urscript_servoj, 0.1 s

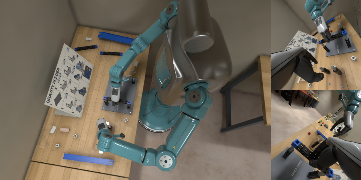R joints 36 4 -52 89 40 -70 -19, 402 85 153, 0 0 -100, 29 96 0, 15, tips 16 30 124, 21 60 125, 4 61 125. L joints 51 51 -53 86 93 -65 -52, 487 260 209, 0 0 -100, -33 95 0, 23, tips 15 -20 124, 15 -73 126, 7 -44 74. Torso joints 405. Base. Camera 382 450 1282, -9 -35 -93, -99 12 5
servoj([0.6201, 0.0619, -0.9113, 1.5543, 0.6917, -1.2280, -0.3286]) # right
rq_move(216) # right
set_thumb([0.016, 0.030, 0.124]) # right
set_index([0.021, 0.060, 0.125]) # right
set_middle([0.004, 0.061, 0.125]) # right
servoj([0.8882, 0.8964, -0.9194, 1.4956, 1.6251, -1.1271, -0.9026]) # left
rq_move(194) # left
set_thumb([0.015, -0.020, 0.124]) # left
set_index([0.015, -0.073, 0.126]) # left
set_middle([0.007, -0.044, 0.074]) # left
set_torso([0.405])
set_base([0.000, 0.000, 0.0000])

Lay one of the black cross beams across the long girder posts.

servoj([0.6204, 0.0630, -0.9100, 1.5502, 0.7002, -1.2261, -0.3364]) # right
rq_move(254) # right
set_thumb([0.016, 0.044, 0.120]) # right
set_index([0.020, 0.050, 0.122]) # right
set_middle([0.004, 0.056, 0.123]) # right
rq_move(193) # left
set_base([0.000, 0.000, -0.0003])
